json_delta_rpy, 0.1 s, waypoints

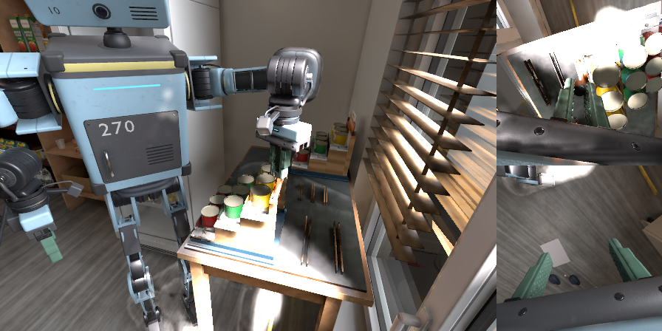R 298 -247 108, 0 1 -100, 97 25 0, 77. L 498 254 282, -1 0 -100, -96 -28 1, 15. Base. Camera 891 -49 551, -77 44 -46, 48 87 2

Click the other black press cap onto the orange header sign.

{"right": {"position": {"x": -0.1, "y": 0.0, "z": 0.3}}, "left": {"position": {"x": 6.7, "y": -12.3, "z": -6.0}, "rotation": {"roll": -0.8, "pitch": -0.8, "yaw": -0.7}, "grip": 0.00}, "base": {"forward": 0.0, "left": 0.2, "turn_left": 0.0}}
